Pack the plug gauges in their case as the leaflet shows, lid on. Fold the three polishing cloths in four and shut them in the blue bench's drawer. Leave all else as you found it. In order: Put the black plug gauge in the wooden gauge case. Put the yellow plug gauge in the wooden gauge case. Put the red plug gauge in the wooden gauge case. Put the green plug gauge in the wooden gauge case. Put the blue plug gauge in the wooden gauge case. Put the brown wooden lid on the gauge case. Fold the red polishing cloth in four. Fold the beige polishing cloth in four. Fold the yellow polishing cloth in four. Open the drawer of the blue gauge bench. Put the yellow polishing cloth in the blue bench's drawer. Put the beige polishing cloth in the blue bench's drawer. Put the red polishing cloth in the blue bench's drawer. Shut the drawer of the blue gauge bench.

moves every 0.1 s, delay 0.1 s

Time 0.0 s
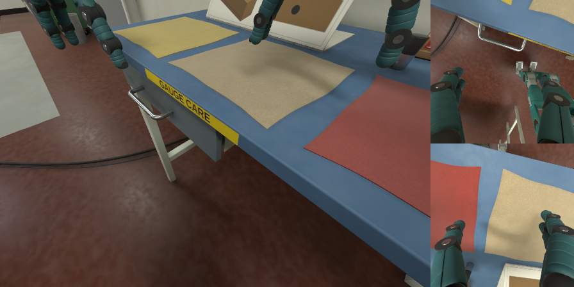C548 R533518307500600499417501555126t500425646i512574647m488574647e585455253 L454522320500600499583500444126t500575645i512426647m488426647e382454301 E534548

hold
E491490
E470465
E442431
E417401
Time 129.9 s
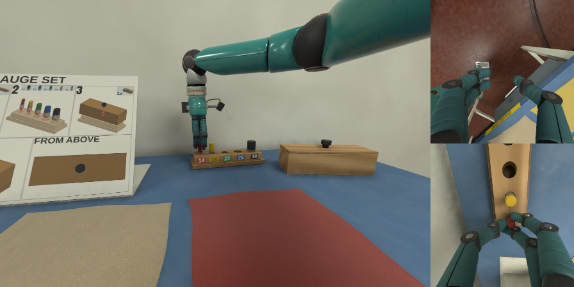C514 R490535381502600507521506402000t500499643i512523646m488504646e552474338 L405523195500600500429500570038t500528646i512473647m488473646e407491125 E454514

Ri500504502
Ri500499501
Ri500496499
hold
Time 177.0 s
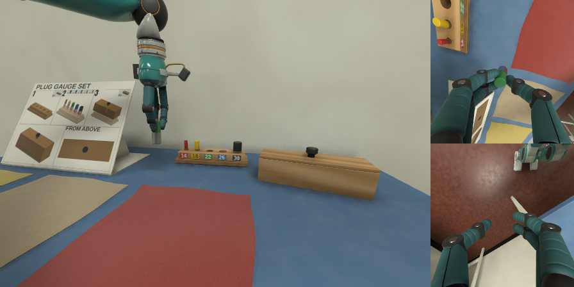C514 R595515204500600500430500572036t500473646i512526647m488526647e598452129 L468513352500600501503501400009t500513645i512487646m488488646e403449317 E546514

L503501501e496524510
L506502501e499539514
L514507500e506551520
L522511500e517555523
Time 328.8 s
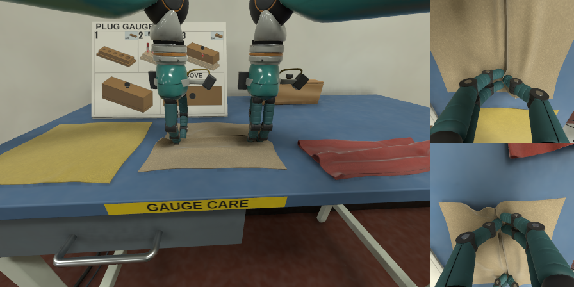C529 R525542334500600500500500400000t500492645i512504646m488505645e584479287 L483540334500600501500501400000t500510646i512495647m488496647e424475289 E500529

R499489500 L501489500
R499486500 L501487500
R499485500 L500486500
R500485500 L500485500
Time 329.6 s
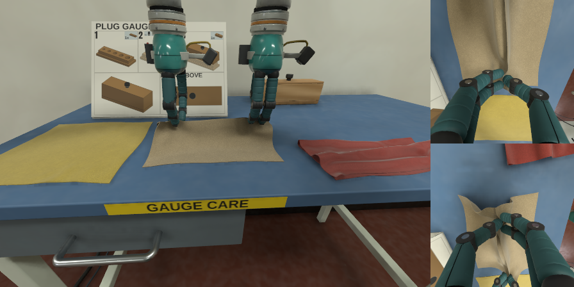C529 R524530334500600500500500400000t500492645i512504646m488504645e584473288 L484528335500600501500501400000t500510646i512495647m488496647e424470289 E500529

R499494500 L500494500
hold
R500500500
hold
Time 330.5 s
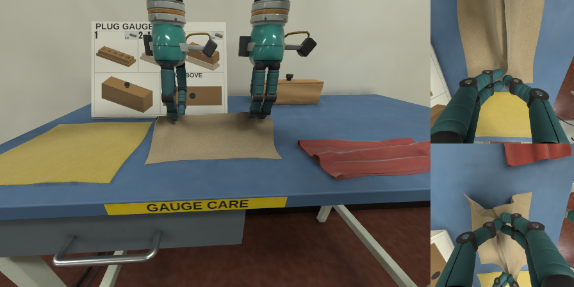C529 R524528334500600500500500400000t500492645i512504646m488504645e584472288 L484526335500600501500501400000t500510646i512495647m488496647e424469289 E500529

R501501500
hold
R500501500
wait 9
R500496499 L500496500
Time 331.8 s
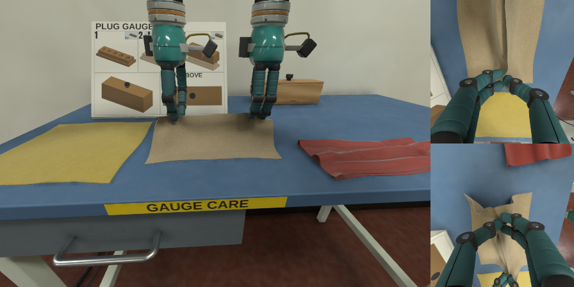C529 R524528334500600500500500400000t500492645i512504646m488504645e584472288 L484526335500600501500501400000t500510646i512495647m488496647e424469289 E500529

R500491499 L500492500
R500486500 L500486500
R499482500 L501483500
R499478500 L501479500
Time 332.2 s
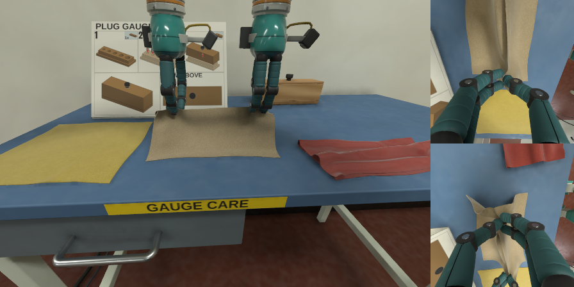C529 R524523334500600500500500400000t500492645i512504646m488504645e584470288 L484521334500600501500501400000t500510646i512495647m488496647e424466289 E500529

R499477500 L500477500
R499478500 L500478500500499500500
R500481499 L501480500e502486500
R500485500 L501485500
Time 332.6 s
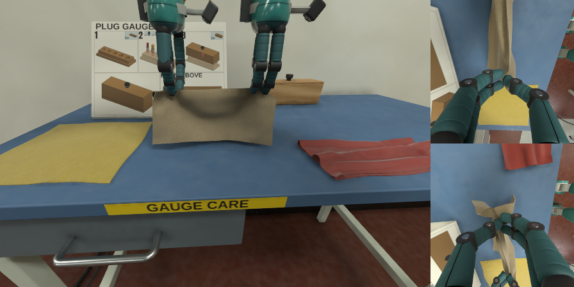C529 R524513334500600500500500400000t500492645i512504646m488504645e583465289 L484512334500600501500501400000t500510646i512495647m488496647e424461289 E500529

R500489500 L500489500
R499495500
R499498500 L500498501
hold
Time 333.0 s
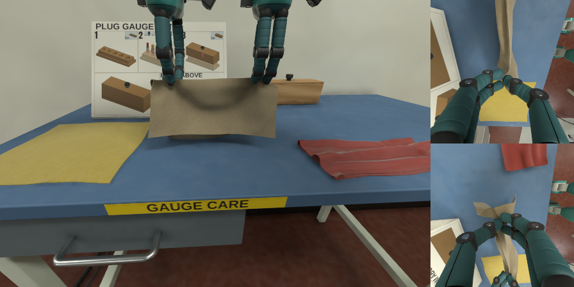C529 R524510334500600500500500400000t500492645i512504646m488504645e582464289 L484509335500600501500501400000t500510646i512495647m488496647e425459289 E500529

hold
hold
hold
hold
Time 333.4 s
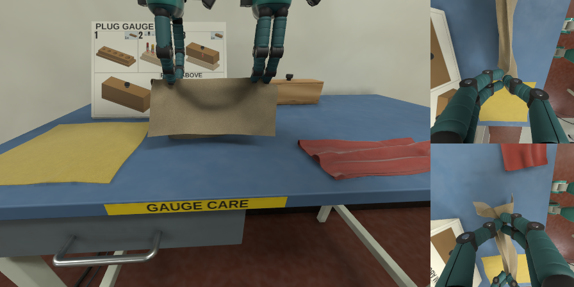C529 R524510334500600500500500400000t500492645i512504646m488504645e582464289 L484509335500600501500501400000t500510646i512495647m488496647e425459289 E500529

hold
hold
hold
hold
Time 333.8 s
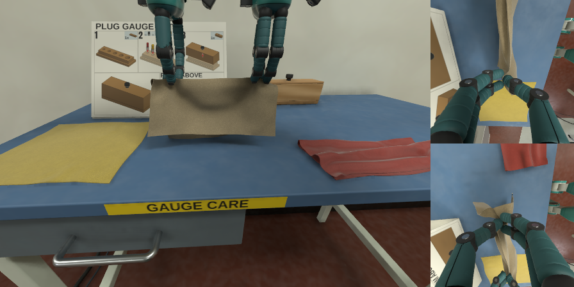C529 R524510334500600500500500400000t500492645i512504646m488504645e582464289 L484509335500600501500501400000t500510646i512495647m488496647e425459289 E500529

hold
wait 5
R500500502502499500500 L500500501503500500500
R500500503505499500500 L500500503506500500500
R500500505509500500500 L500500505508501500500
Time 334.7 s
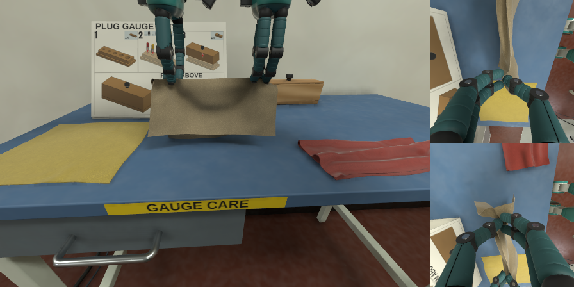C529 R524510334500600504501504400000t500492645i512504646m488504645e583464288 L484509335500600505500505400000t500510646i512495647m488496647e424459289 E500529

R501500507511500500500e510496497 L500500507511501500500
R500500508513500500500 L500500508513500500500
R500499508514500500500 L500501508514500500500
R500500509515500500500 L499501509515500500500
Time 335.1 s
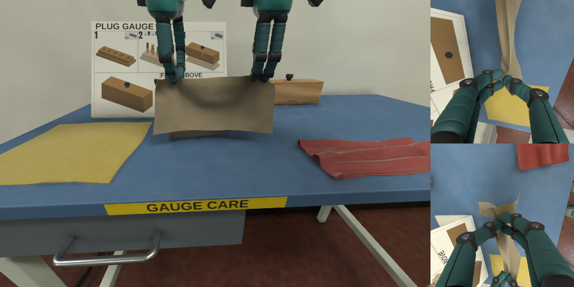C529 R524510338500598522500522402000t500492645i512504646m488504645e588463287 L484509339500597523500523403000t500509646i512494647m488496646e420459288 E500529

R501500510515500500500 L500500509515501500500
R500501509515500500500 L500500509515501500500
R500501508515500500500 L501500509515500500500
R500500508514500500500 L501500508514500499500
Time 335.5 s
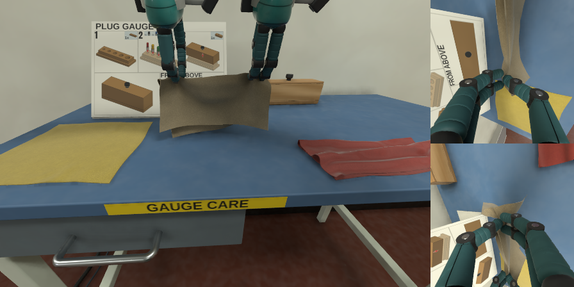C529 R524510343500590544500544410000t500492645i512504646m488504645e592464286 L484509344500590545500545410000t500509646i512494647m488496647e416460286 E500529

R500499507512500500500 L500500507513501499500
R500501506509500500500 L500501505510501500500
R500501504507500500500 L500501504507500500500e498498499
Le500497500
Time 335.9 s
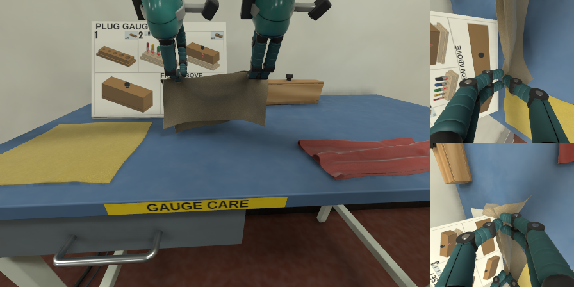C529 R524510346500583556501556417000t500492645i512504646m488504645e593465285 L484509346500582558500558418000t500509646i512494647m488496647e414461286 E500529

hold
L500500500
hold
hold
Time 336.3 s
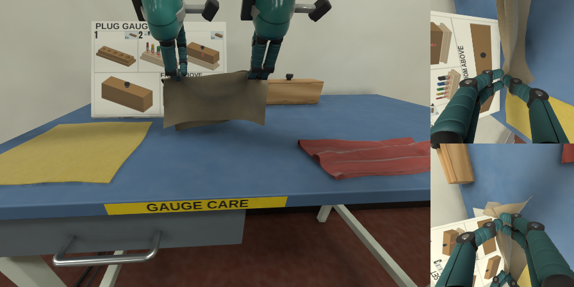C529 R524510346500582557501557418000t500492645i512504646m488504645e594465285 L484508347500581558500558419000t500509646i512494647m488496647e414460286 E500529

hold
hold
hold
R500501502502500500500 L500501501502500500500
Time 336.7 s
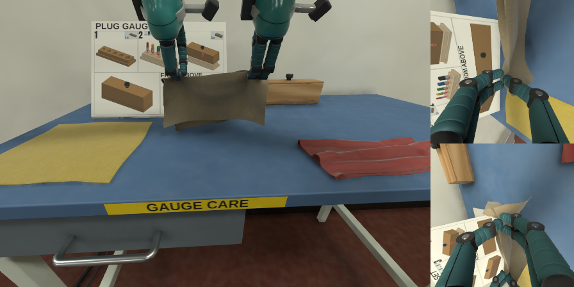C529 R524510346500582557500557418000t500492645i512504646m488504645e594465285 L484508347500581558500558419000t500509646i512494647m488496647e414460286 E500529

R500501503505500500500 L500501502505500500500
R500503503507500500500 L500503502508500500500
R501504502510500500500 L500504502510500500500
R501507501512500500500 L500507502511500500500
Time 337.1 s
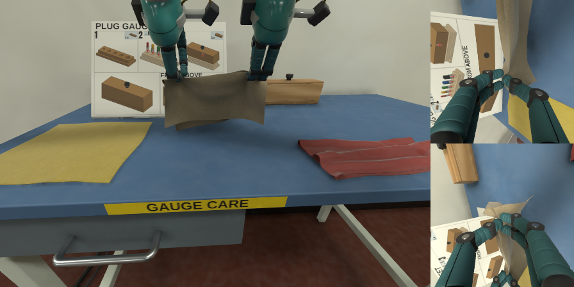C529 R524511347500576565500565424000t500492645i512504646m488504645e595467284 L484509348500575567500567425000t500509646i512495647m488496647e413462285 E500529

R500510499512500500500 L501509499512500500500
R500513493508500500500 L501512492508501500500
R500515485 L500514485504501500500
R500517478 L499517478501500500500
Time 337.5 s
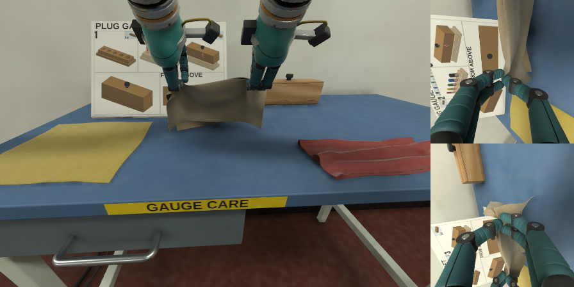C529 R524516344500567574500574433000t500492645i512504646m488504645e597471283 L484514345500566575500575434000t500508645i512495646m488496647e411467285 E500529

R500520473499500500500 L500519473498500500500e498508499
R500519473496500500500 L500519472496500500500e499506499
R500518475494500500500 L500518474494500500500
R500518476493500500500 L500518475493500500500
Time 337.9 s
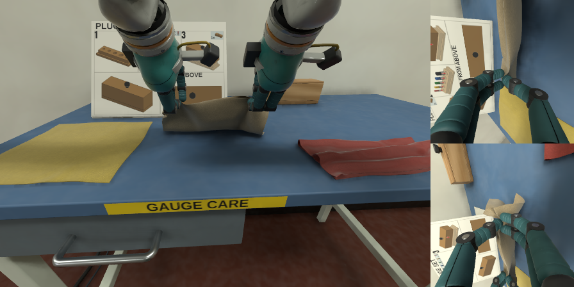C529 R524524333499571571500571429000t500492645i512504646m488504645e598476282 L484522333500570572500572430000t500508645i512495646m488496647e410470284 E500529

R500519475493500500500 L500518475493500500500
R500518475493500500500 L500517476493499500500
R500518475493501500500 L500518476493499500500
R500517477493500500500 L500516478494500500500e501506500
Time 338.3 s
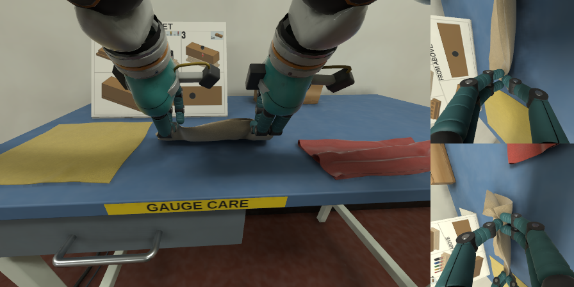C529 R524532322500578563500563422000t500492645i512504646m488504645e599480281 L484530322500577564500564423000t500508645i512496646m488496647e410475284 E500529

R500514480494500500500 L500514480494500500500e501504500
R500511485496500500500 L500511484495500500500e501504499
R500508489497500500500 L500509488497500500500
R500505494
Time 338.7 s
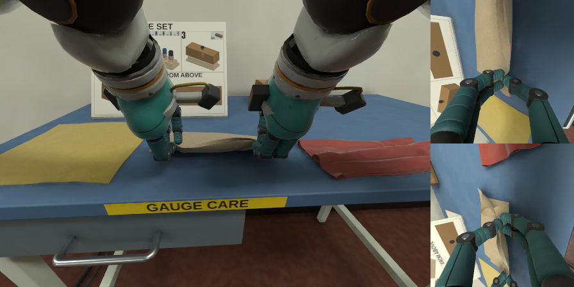C529 R524537315499581558500558419000t500492645i512504646m488504645e599482280 L484536315500581559500559419000t500508645i512496646m488496647e410477283 E500529

R500502498 L500501499499500500500
L500500500
hold
L500500500
hold
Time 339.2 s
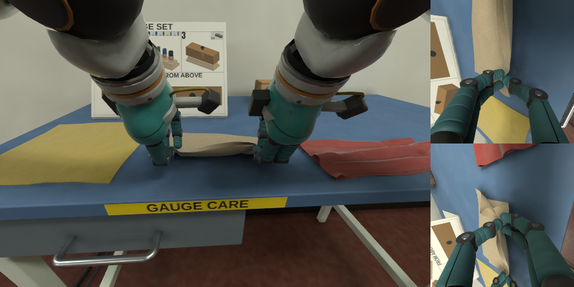C529 R524538314500582557500557418000t500492645i512504646m488504645e599483280 L484536315500581558500558419000t500508645i512496646m488496647e410477283 E500529

hold
hold
hold
R500499500 L500499500
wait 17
Rt500520489m500488494 Li500515492m500516491
Rt500511494i500493496m500496497 Lt500488493i500507496m500508495
Rt500494499i500509500m500511501 Lt500506498i500491499m500491498
Rt500482500i500520500m500521501 Lt500518500i500480500m500480500
Rt500479501i500522501m500522502 Lt500521501i500478501m500478501
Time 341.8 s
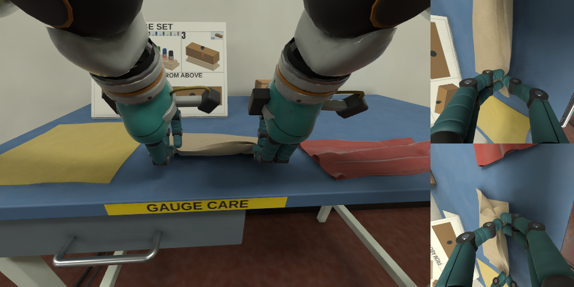C529 R524537314500582557500557418000t500491644i512507646m488508645e599482280 L484536315500581558500558419000t500509644i512493645m488493645e410477283 E500529

Rt500484502i500516501 Lt500515501
Rt500494500m500507500 Li500493500m500493500
Rt500499500i500502500m500502500 Lt500501500i500498500
hold
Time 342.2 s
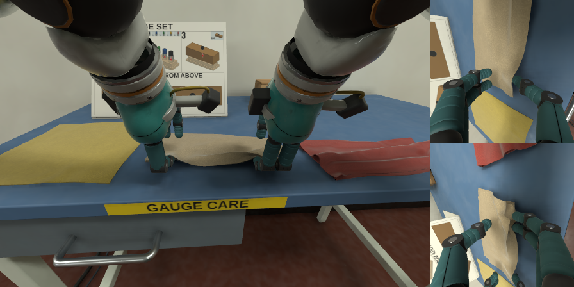C529 R524537314500582557500557418036t500473645i512526647m488526646e599482280 L484536315500581558500558419037t500527645i512474646m488474647e410477283 E500529

R500498497 L500498497
R500495495499500500500 L500495495
R500490496497500500500 L500490495498500500500
R500487498494500500500 L500487498494500500500
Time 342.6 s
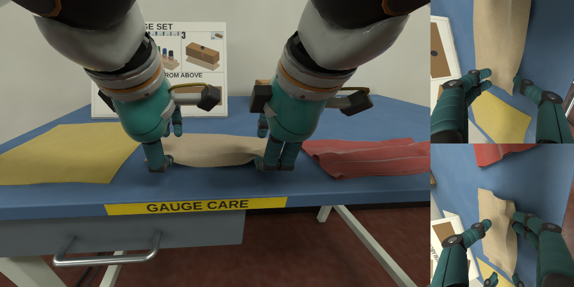C529 R524535313500583556500556417036t500473645i512526647m488527647e599481281 L484534313500582557500557418036t500527645i512474646m488474646e410476283 E500529

R500483499491500499500 L500484501491500501500
R500482501488500499500 L499483502488500501500
R500483503486500500500 L499483503486500500500
R500486505486500500500 L499486505485500500500
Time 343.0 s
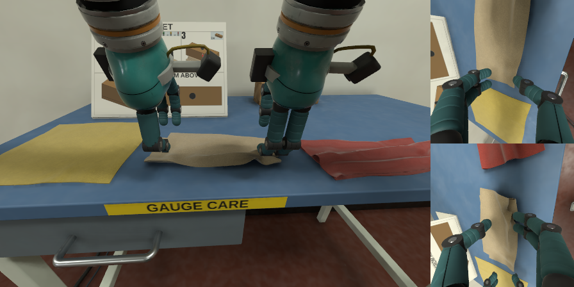C529 R524528312500591541500541409036t500473645i512526647m488527647e599475282 L484526313500590543499543410036t500527645i512474646m488474646e409470284 E500529

R500487508486500500500 L500488508485500500500
R499488511485500500500 L500489511486499500500
R500490515485500500500 L500491514486499501500
R500491517486500501500 L500492516485500501500
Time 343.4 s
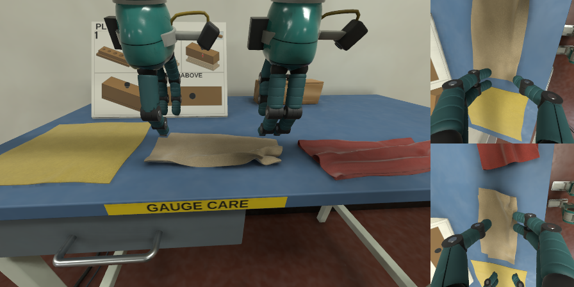C529 R524523317501598520500520402036t500473645i512526647m488527647e596471284 L484522317500597522500522403036t500527645i512474646m488474646e412466285 E500529

R500493517487500501500 L500494517486500500500
R500495517489500500500 L500495517488500500500
R499498514491500500500 L500498514491500500500
R500499510494500500500 L500499510494500500500
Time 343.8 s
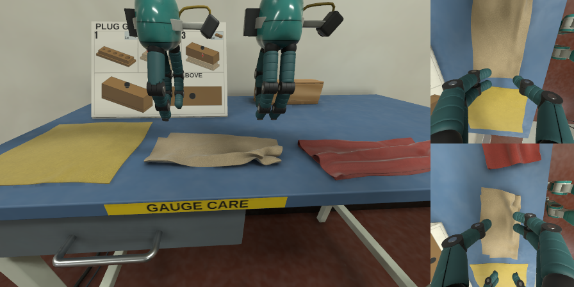C529 R524521323500600502500502400036t500473645i512526647m488527647e590470286 L484520324500600504499504400036t500527645i512474646m488474646e418466287 E500529

R500500506497500500500 L499500506
R500500502
L500500500
hold
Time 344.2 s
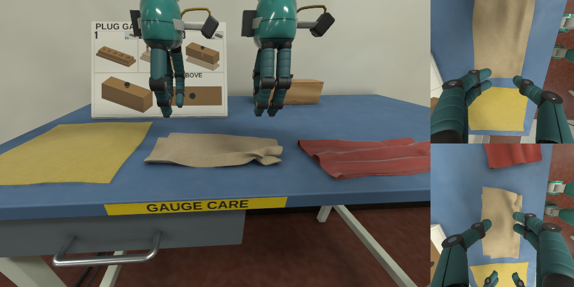C529 R524521324500600499500499400036t500473645i512526647m488527647e588470287 L484519325500600502499502400036t500527645i512474646m488474646e419466288 E500529

hold
R500500500
B500504501
B500509501
B499514502
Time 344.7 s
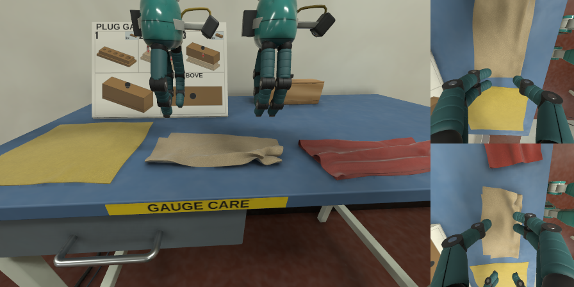C529 R524521324500600500500500400036t500473645i512526647m488527647e588470287 L484519325500600502499502400036t500527645i512474646m488474646e418466288 E500529

B499518503
B499521503
B499525504
B499528504
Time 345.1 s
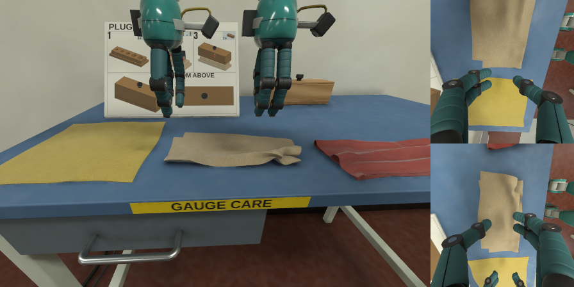C529 R524521324500600500500500400036t500473645i512526647m488527647e588470287 L484519325500600502499502400036t500527645i512474646m488474646e418466288 E500529

B499531505
B499534505
B499536506
B499536506
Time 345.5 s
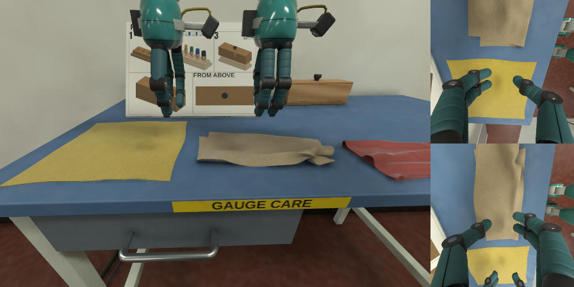C529 R524521324500600500500500400036t500473645i512526647m488527647e588470287 L484519325500600502499502400036t500527645i512474646m488474646e419466288 E500529

B499537506
B499537505
B499537505
B498536506
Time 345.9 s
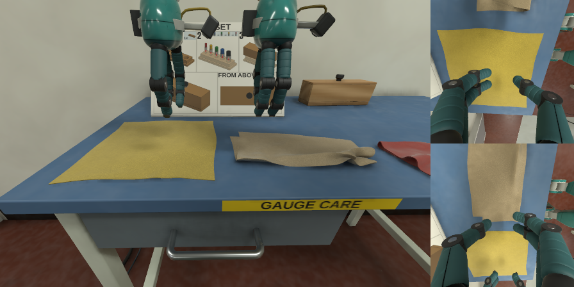C529 R524521324500600500500500400036t500473645i512526647m488527647e588470287 L484519325500600502499502400036t500527645i512474646m488474646e419466288 E500529

B498535506
B499533505
B499530504
B499527504
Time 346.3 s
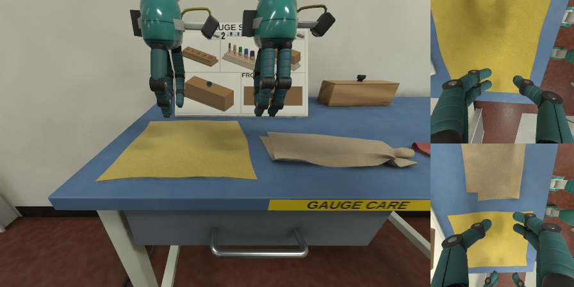C529 R524521324500600500500500400036t500473645i512526647m488527647e589470287 L484519325500600502499502400036t500527645i512474646m488474646e419466288 E500529

B499523504
B500519503
B500516502
B500512502
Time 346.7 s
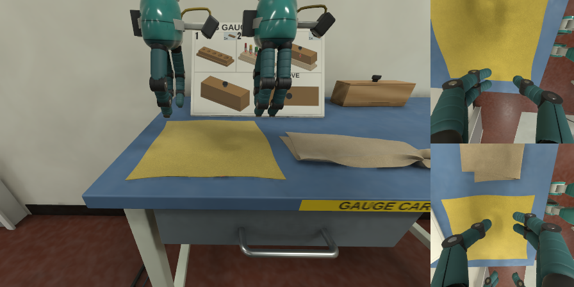C529 R524521324500600500500500400036t500473645i512526647m488527647e588470287 L484519325500600502499502400036t500527645i512474646m488474646e419466288 E500529

B499507501
hold
hold
hold
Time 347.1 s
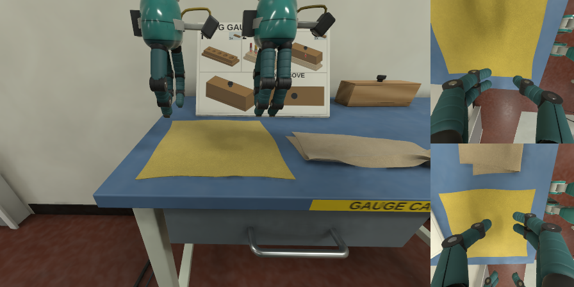C529 R524521324500600500500500400036t500473645i512526647m488527647e588470287 L484519325500600502499502400036t500527645i512474646m488474646e419466288 E500529

hold
hold
hold
hold
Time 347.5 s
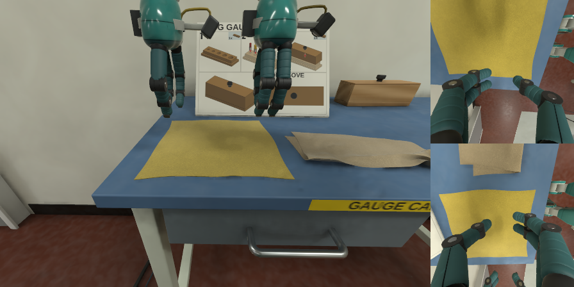C529 R524521324500600500500500400036t500473645i512526647m488527647e588470287 L484519325500600502499502400036t500527645i512474646m488474646e419466288 E500529

R501501501 L500501501
R503504507 L498505508
R506508513 L496509514
R507510515 L495510517
R508510515 L496510518
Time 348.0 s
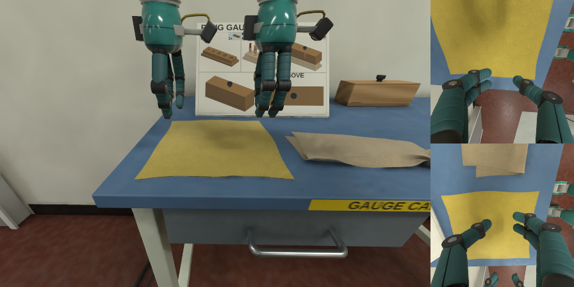C529 R525523328500600500500500400036t500473645i512526647m488527647e588471287 L483522329500600502499502400036t500527645i512474646m488474646e420468288 E500529

R508510516 L496510518499499500500
R507509515 L496510516
R504505509 L497506510
hold
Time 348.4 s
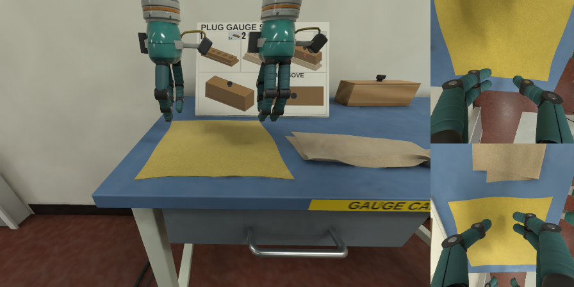C529 R529527334500600499500499400036t500473645i512526647m488527647e587472287 L481526336500600500500500400036t500527645i512474646m488474646e423470289 E500529

R500500500
hold
hold
hold
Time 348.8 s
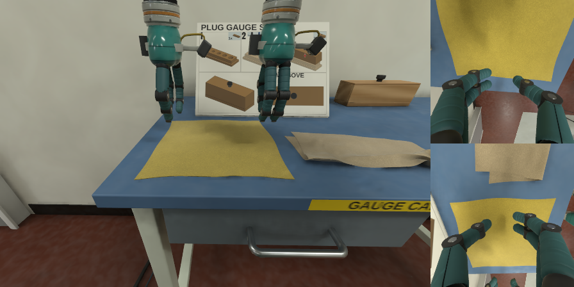C529 R529528335500600500500500400036t500473645i512526647m488527647e587473287 L481526337500600501500501400036t500527645i512474646m488474646e423470289 E500529

R500504500 L500504501
R500509499501501500500 L501509501
R500515499 L501515501500501500500
R501518500 L501518501
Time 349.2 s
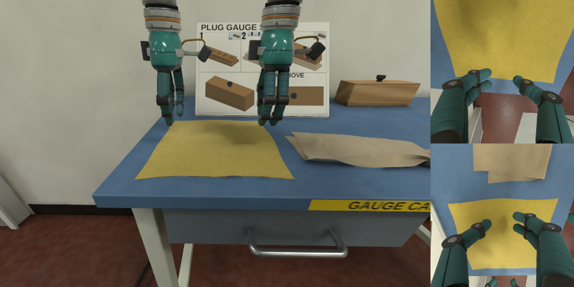C529 R529531334500600500499500400036t500473645i512526647m488527647e587474287 L481530337500600501500501400036t500527645i512474646m488474646e424471289 E500529

R500520499 L500520501
R500519499500501499500 L500519501
R501516500 L500515500501501501500
R501512500 L500511500
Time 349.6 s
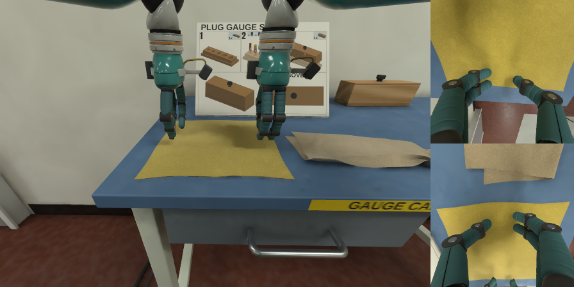C529 R529539334501600500499500400036t500473645i512526647m488527647e587479286 L481538338500600501499501400036t500527645i512474646m488474646e424476289 E500529

L501505501500500500500
R500502500
hold
hold
L500501500
